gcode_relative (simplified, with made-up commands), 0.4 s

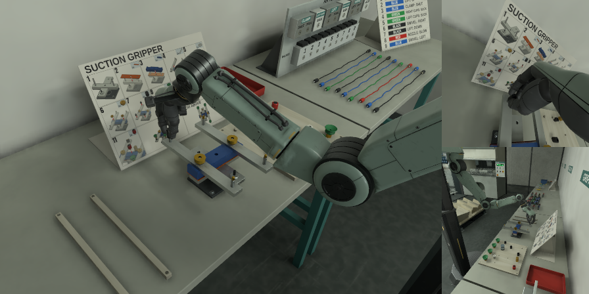R 436 -589 124, 0 -3 -100, 8 -100 3, 8, tips 20 42 148, 31 68 150, 8 70 149, -13 52 68. Base. Camera 611 143 669, -32 -71 -62, -93 36 6

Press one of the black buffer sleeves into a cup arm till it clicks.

G91 G1 X0.1 Y-0.3 Z-6.3 A0.0 B0.0 C0.0 S0.0
M100 (thumb) -0.9 7.6 -3.5
M100 (index) -1.0 -3.9 -2.1
M100 (middle) 0.6 -2.2 -1.2
